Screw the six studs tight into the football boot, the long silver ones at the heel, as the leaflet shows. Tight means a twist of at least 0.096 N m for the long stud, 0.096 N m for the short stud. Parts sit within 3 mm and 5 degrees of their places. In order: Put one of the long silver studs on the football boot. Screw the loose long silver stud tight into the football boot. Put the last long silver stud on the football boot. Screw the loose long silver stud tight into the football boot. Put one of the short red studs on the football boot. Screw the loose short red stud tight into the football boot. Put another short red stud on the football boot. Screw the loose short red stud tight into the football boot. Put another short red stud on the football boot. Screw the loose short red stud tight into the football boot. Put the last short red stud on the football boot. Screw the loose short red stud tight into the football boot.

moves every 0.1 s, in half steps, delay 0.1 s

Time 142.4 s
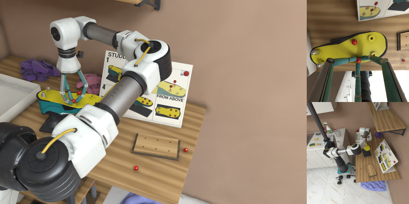C537 R433666462500600500546500411014t500488699i513507699m489507699e507589413

R499500497498666499500
R499500497498666499500
R497500496500666500500
R497500496500666500500
R496498495500666500500m520490491
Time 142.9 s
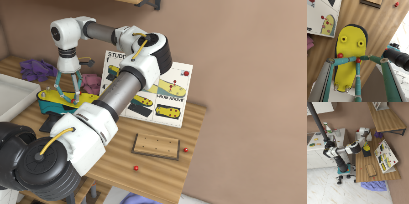C537 R433666462500600500440500420014t500488699i513507699m489507699e505583411

R496498495500666500500e489468492
R496498495500650500500t500511497i483493494m516492494e489468492
R496498495500568500500t500504499i494498498m506498498e496486495
R495498497500472500500t500500499i501500500m500501500e504508502
R495498497499392502500t500499500i501501500m500501500e511526506
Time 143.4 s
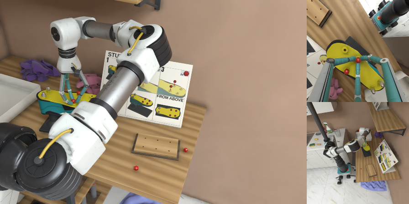C537 R433666462500600501400501497015t500487700i513507699m488506699e504578410

R496496498497352501500t500499500i502501500m500501500
R496496498500338500500t500499500i502501500m499501500
R496496498500336500500t500495499i504502500m496503499
R496496498500334500500t500494499m496503500
R498496499500334500500t500496500
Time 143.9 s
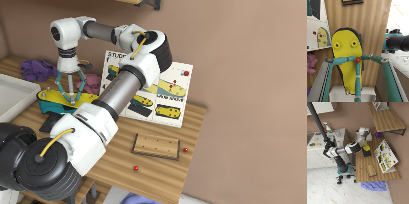C537 R433666462500600500438500422022t500483699i516509699m485508699e505583411

R498498499501334498500e509528505
R498498499500334500500e506526506
R497498501502334501500t500501500e507526504
R497498501500334500500e506526506
R498500499500334500500m499500500e505526503
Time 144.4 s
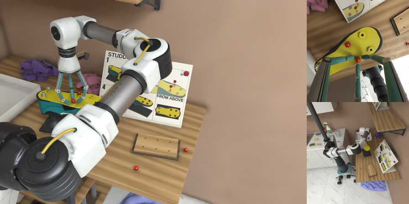C537 R433666462500600500544500410029t500479699i518510699m483510699e507589413

R498498499500334500500
R496496498500334500500
R496498498502334501500
R496500500502334501500
R496500498500334500500
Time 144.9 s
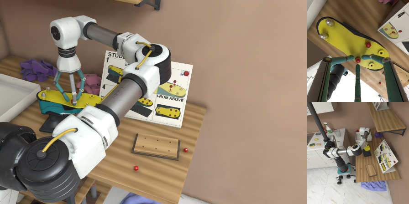C537 R433666462500600500599500511029t500479699i518510699m482510699e507595414

R496498498500334500500e504516502
R496498498500334500500
R496496498500334500500
R496496498500334500500t500502500i499500500m502499500
R497498496501334498500t500504500i497499500m504498500
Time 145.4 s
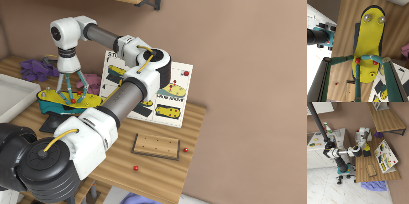C537 R433666462500600500533500594029t500479699i518510699m482510699e508598414

R496498498500342500500t500504500
R498500499500382500500t500504500i497498500m504498500e502510501
Rt500504500i497498500m504498500
Rt500500501i497498500m504498500
Rt500499500i497498501m499500500
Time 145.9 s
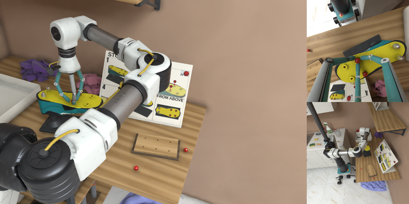C537 R433666462500600500453500588018t500485700i513508699m487508700e508600415

R496498498t500504498i497499499m504498498
Rt500511496i490494496m512493495
R496498498501508498500t500513496i487493494m516491494
R496498498500550500500
R496496498500598500500i488493495
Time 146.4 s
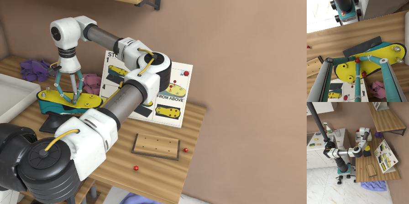C537 R433666462500600500453500588015t500486699i511506699m488507699e508599415

R496496498500636500500m514491495
R496496498500656500500
R496496498500662500500i487492495m515490494e500482496
R496498498500666500500t500513496i485491494m517488493
R496498498500666500500t500514495i483490492m519487491
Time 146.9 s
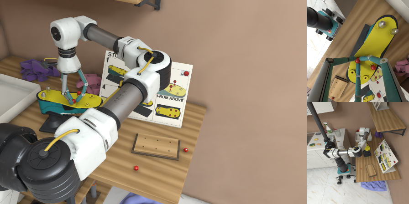C537 R433666462500600500531500595015t500486699i511507699m488508699e508598415

R497498496500666500500t500515495i482489492m520486491
R496498498500666500500
R496498498500666500500e500480496
R496496498500666500500
R496496498500666500500
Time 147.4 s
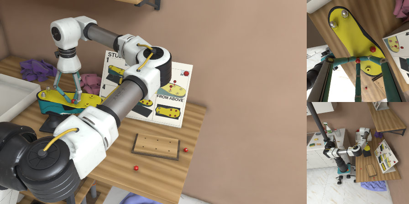C537 R433666462500600500600500502014t500487699i511507699m489508699e507593414

R496496498500666500500
R496496498500666500500
R496496498500666500500i481490492e497474494
R496496498500666500500
R496496498500668500500
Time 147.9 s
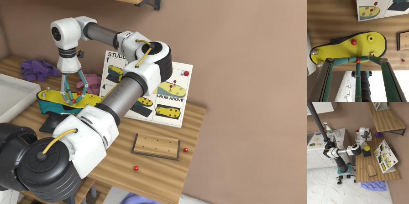C537 R433666462499600500546500411014t500487699i512507699m489508699e507589412

R495496497500668500500i480490492m518485491
R496496498500666500500
R496496498498666499500e492470494
R496496500498666499500
R496496500500666500500
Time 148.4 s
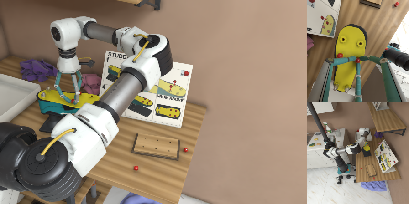C537 R433666462500600500440500420014t500486699i512506699m489507699e505583411

R496496500500666500500
R496496498500650500500t500512496i485493494m513489494
R496496498500568500500t500504499i495498498m505496498
R496496498500470500500t500499500i501500500m500501500
R498496499500392500500t500499500i501501500m499501500e510522503
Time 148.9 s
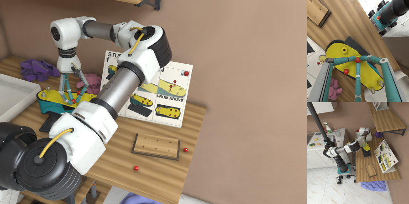C537 R433666462500600500400500496016t500485699i512506699m488507699e504579411

R498496499500354500500t500499500i502501500m499501500e511528506
R498498499500340500500t500499500i502501500m498501500e511530506
R498498499500336500500t500497500i503502500m497502500
R498498499501334498500m497502500
R498498499500334500500i502501500m497501500
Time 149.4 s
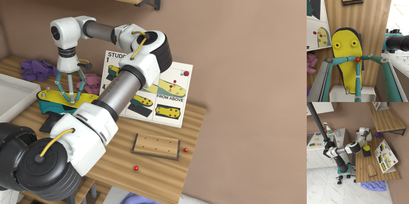C537 R433666462500600500447500415024t500481700i516509699m485510699e506585412

R498498499500334500500t500499500i501501500
R498500499500334500500t500499500i501501500e509528505
R498500499502334501500t500499500m499500500
R498500499502334501500
R497498496500334500500
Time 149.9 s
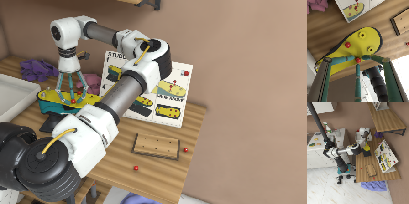C537 R433666462500600500544500410028t500480700i517510699m483510699e507589413

R498500499500334500500
R498498499501334498500
R496498498500334500500e506520501
R496498498500334500500e504516502
R496498498500334500500
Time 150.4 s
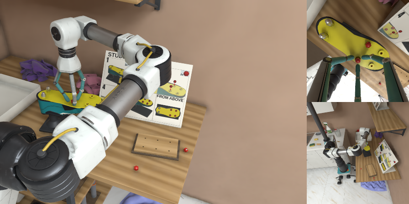C537 R433666462500600500600500500028t500479700i518510699m482510699e507594414

R498498499500334500500
R498498499500334500500
R498498499500334500500
R498498499500334500500t500503500i499499500m502499500e504516500
R498498499500334500500t500505500i497498500m504498500
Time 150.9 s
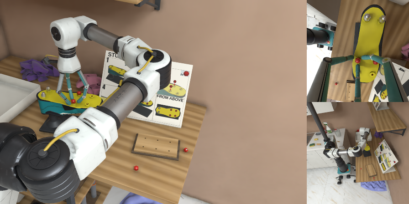C537 R433666462500600500544500590028t500479700i518510699m482510699e508598414

R496498498500342500500t500505500
R496498498500384500500t500505500i497498500m504498500
R498500499500432500500t500504500i497498500m504498500
Rt500500499i497498500
Rt500504499m503498499
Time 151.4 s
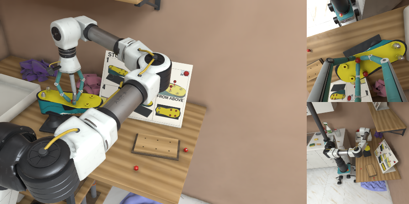C537 R433666462500600500453500588017t500485700i513508699m487507700e508600415

Rt500511497i490495497m510494496
R496498498t500516495i483490493m517490493
R496498498500508500500t500513495i487492494m514492494
R496498500500550500500t500512496
R496498500500598500500
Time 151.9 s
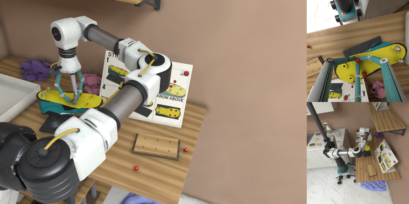C537 R433666462500600500453500588015t500487699i512507699m488507699e508600415

R496498500501636498500e502486496
R496498500501656498500i486493494m514491494e499482497
R496496498500662500500t500514495i484492494m516490493e500478496
R496496498500666500500t500516494i482491493m518489492
R498496499500666500500t500517494i481490492m519488492
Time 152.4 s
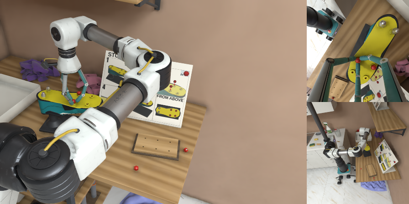C537 R433666462500600500531500595014t500487699i512506699m488507699e508598414

R498496499500666500500
R498496499500666500500t500516494
R498496499500666500500
R498496499501666498500e501478494
R498496499501666498500e498476495
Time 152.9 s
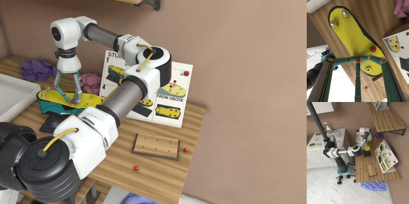C537 R433666462500600500600500503014t500487699i512507699m489507699e507594414

R498496499501666498500e498474495
R498496499500666500500e499476493
R496496498500668500500
R497496496500668500500
R497496496500666500500
